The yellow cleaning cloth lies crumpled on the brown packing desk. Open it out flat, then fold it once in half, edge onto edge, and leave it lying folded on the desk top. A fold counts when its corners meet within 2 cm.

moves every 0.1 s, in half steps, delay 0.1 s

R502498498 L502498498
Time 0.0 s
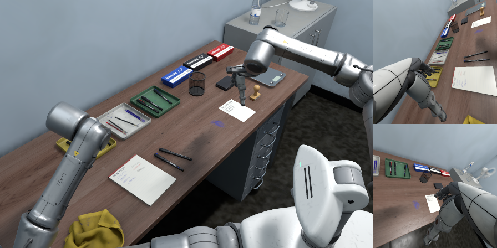C541 R550670490500600500492500600104t509490633i525612635m507613635r489613631e635625435 L433674417500600500508500400104t509510633i525388635m507387635r489387631e416679327

Li499500500m500502500
Li497500500m499521498r499511501
Li494500500m498547484r499545493
Li493500500m500558458r500563468
Lm501541454r501553444
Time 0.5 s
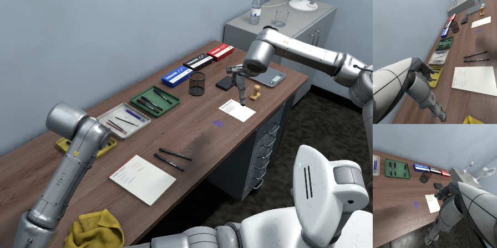C541 R550670490500600500492500600104t509490633i525612635m507613635r489613631e635625435 L433674417500600500508500400088t509510633i520388635m505425626r487419629e416679327

Lm502517468r502524451
hold
Lm500501493r500500492
Lm500500495r500499497
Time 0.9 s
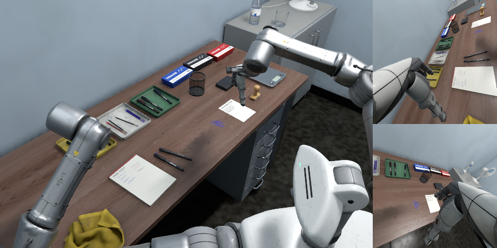C541 R550670490500600500492500600104t509490633i525612635m507613635r489613631e635625435 L433674417500600500508500400072t509510633i517389635m507453585r489457573e416679327

Ri499500500m500498500
Ri497500500m499479498r500489501
Ri494500500m498453484r499455493
Ri493500499m500442458r499437468
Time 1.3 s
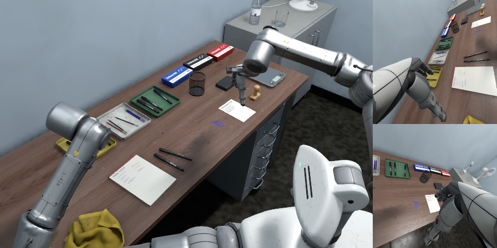C541 R550670490500600500492500600099t509490633i523612635m506598634r489605632e635625435 L433674417500600500508500400073t509510633i517389635m507453580r489456571e416679327

Rm501459454r500448443
Rm502483468r500477450
Rr501495477
Rm500499493r501499493
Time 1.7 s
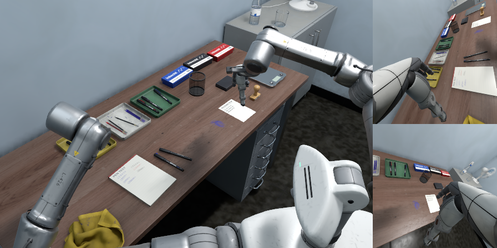C541 R550670490500600500492500600073t509490633i517612634m506547586r488543575e635625435 L433674417500600500508500400073t509510633i517389635m507453580r489456571e416679327

Rm500500495r501500497
hold
hold
R497502491500496502500t500503501i499493502 L503502494500506500500t500497501i499502501
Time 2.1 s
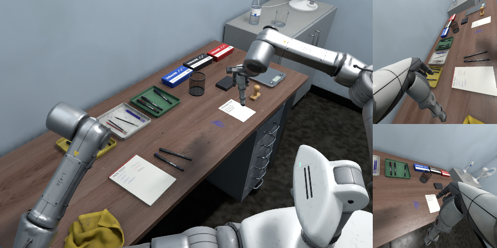C541 R550670490500600500492500600073t509490633i517612634m507547581r489543571e635625435 L433674417500600500508500400073t509510633i517389635m507453580r489456571e416679327

R489508482500492502500t501507501i499490502 L503508490500512500500t501493501i499505501
R478516470499484504500t502510501i500488501 L502518484500520500500t502490501i500508501
R469522463499478504500t501510500i500489500 L503526480500528500500t502490500i500509500
R464526456499474504500t501509500i500490500 L503532478500534500500t501491500i500510500
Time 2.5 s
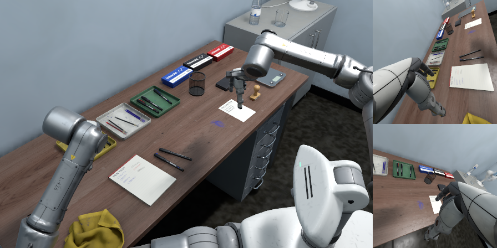C541 R546673485498600499484500599058t510499634i516600636m507547580r489543571e635626435 L433677415500600500497500400060t510501634i516397636m507453580r489456571e416683326

R461526453499472506500t501509500i500490500 L504534476500536500500t502491500i500510500
R461526453499472508500t501510500i500490500 L502534476500536500500t502490500i500510500
R463526454497472506500t501509500i500490500 L504532476500534500500t502491500i500510500
R463528454497472506500t501509500i500490500 L504532476500536500500t502491500i500509500
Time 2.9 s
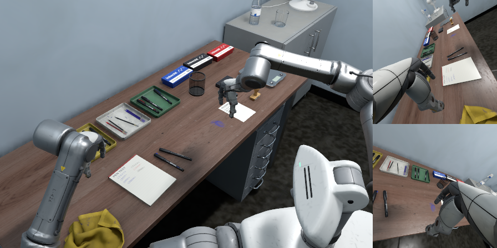C541 R537678476495600498464500593040t512510634i516587636m507547580r489543571e636630437 L434684411500600500471500404042t512489634i516410636m507453580r489456571e418692324

R461528453497472506500t501509500i500489500 L504534476500536500500t502491500i500510500
R461528453497472506500t501508500i500494500 L503534478500536500500t501492500i500510500e506516485
R461528453497472506500t501507500i500495500 L504534476500536500500t501493500i500506500e504500474
R462526456497472506500t501508500 L504532476498536500500t501493500i500506499e503502478
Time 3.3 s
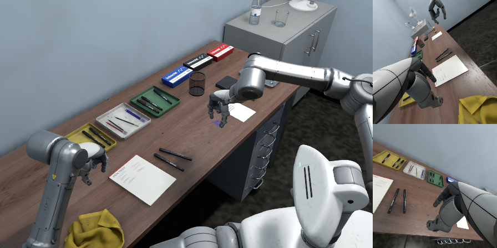C541 R528685466493600495446500584025t514521634i516577636m507547580r489543571e634635439 L434692406500600501447501415025t514479634i516422636m507453580r489456571e419699322

R461528453495472505500t500507498i501488497m500500499r500500499 L504532476498536500500t500493498i501513497m500500499r500500499e503500482
R460528455495472505500t500500499i500499500m500501500r500501500 L503534478500534500500t500501500i500503500m500499500r501500500e502492476
R460528455495472505500t500501500r500500501 L504534476500534500500t500500501e503498480
R460526455495472505500t500507499i500496499m500500499r500500499 L504532476500536500500t500495499i500503499e501492482
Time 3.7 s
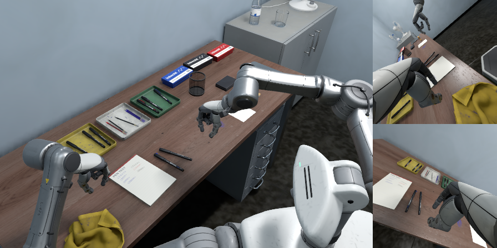C541 R520691457491599490430500571017t515526633i517571635m507547580r489544571e630642441 L434700402500600500427500432017t515474634i517429635m507453580r489456571e420699317

R460528455495472505500t500499501i500501500m500499500r500499500 L504532476500536500500t502480495i502517494m500500497r500500497e499480480
R461528453495472505500t500499500i500501500m500500501 L504534476500536500500t500499500i499498500m500501500r499500500e498478484
R461528453495474503500i499505501m500500501r500500501 L502532476500536500500m500500501e498478486
R462526456495474503500 L501532478500534500500m500500502e498482490
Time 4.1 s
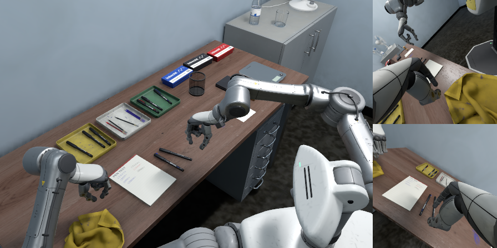C541 R511697447490598485417500555016t515527634i517572635m507547580r489543571e625650443 L435707397500600501411501454006t516466633i517434634m507453579r489456570e420696312

R466524460495476503500 L503530478500532500500e497480491
R474518470497482504500t500500501 L504520484500524500500e497480493
R483512479498488502500 L504512488498516500500t500501500e498484500
R494504489 Le498488500
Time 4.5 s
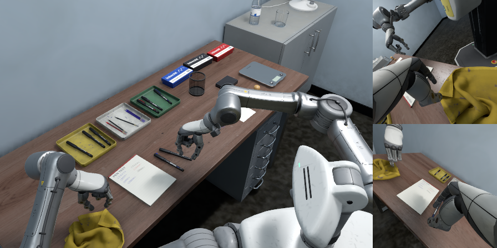C541 R504702440492598482409500542017t515527634i516574636m507547580r489543572e618657444 L435713393501600501404501473016t515472634i516427635m507453580r489456571e420692310

R499500494500498502500
hold
hold
hold
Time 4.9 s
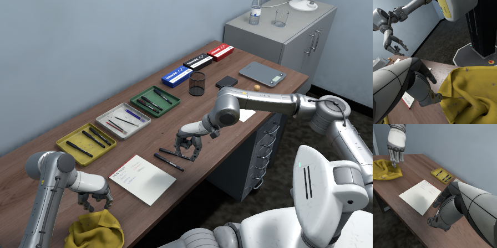C541 R503703439491598481408500540017t515527635i516574636m507547580r489543572e617659444 L435714393501600500403501475016t515473634i516427635m507453580r489456571e420691309

hold
R504496499
L503496496
hold
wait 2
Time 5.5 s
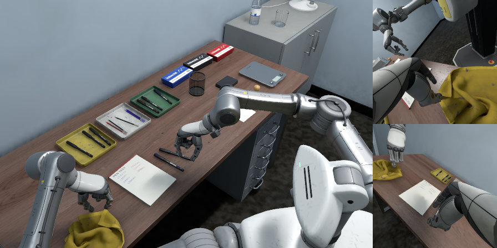C541 R503702439491598481408500540017t515527635i516574636m507547580r489543572e618658444 L435714393501600500403501475016t515473634i516427635m507453580r489456571e420691309

L504504499502506502500
L506512499502514502500
L507520497500522500500e495484509
L507526497500528500500e492468511
